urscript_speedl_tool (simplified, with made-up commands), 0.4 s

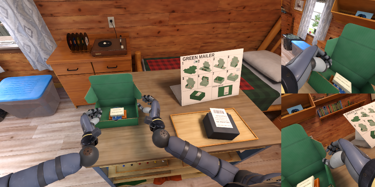R 5 508 430, -67 35 66, 57 -33 75, 24, tips 18 29 124, 21 70 126, 4 65 125, -12 68 122, -28 67 109. L -211 525 381, 33 36 87, 83 33 -45, 0, tips 16 -42 123, 21 -53 126, 4 -50 125, -13 -52 121, -21 -53 109. Base. Head -12 46. Camera 631, 0 72 70, 100 0 0

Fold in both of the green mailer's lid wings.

right: speedl(in_tool([0.017, -0.006, -0.041, 0.08, -0.34, 0.28]), a=5)
right: rq_move(179)
right: set_thumb([-0.002, -0.002, 0.000])
right: set_index([0.000, -0.006, 0.000])
right: set_middle([0.000, 0.003, 0.000])
right: set_ring([0.000, 0.000, 0.000])
right: set_little([0.000, 0.004, 0.000])
left: speedl(in_tool([-0.001, -0.001, 0.001, 0.00, 0.00, 0.00]), a=5)
left: rq_move(255)
left: set_thumb([0.002, -0.003, 0.001])
left: set_index([0.000, 0.000, 0.000])
left: set_middle([0.000, 0.000, 0.000])
left: set_ring([0.000, 0.000, 0.000])
left: set_little([0.000, 0.000, 0.000])
set_base([0.000, 0.000, 0.000])
set_head([0.00, 0.00])
